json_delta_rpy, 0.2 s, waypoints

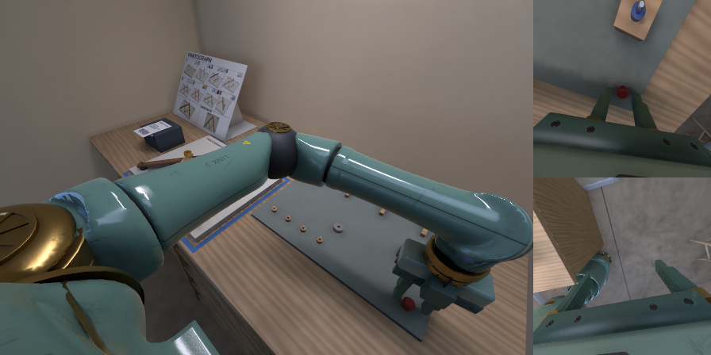R 381 -469 1098, 0 0 -100, 0 -100 0, 110. L 462 -18 887, 0 0 -100, 17 -99 0, 36. Base. Camera 159 58 1310, 56 53 -63, 69 -73 0

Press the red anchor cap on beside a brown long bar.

{"right": {"position": {"x": 0.0, "y": -0.1, "z": -0.1}}, "left": {"position": {"x": -0.3, "y": 0.2, "z": -10.1}, "rotation": {"roll": -0.1, "pitch": -0.2, "yaw": -0.1}}}
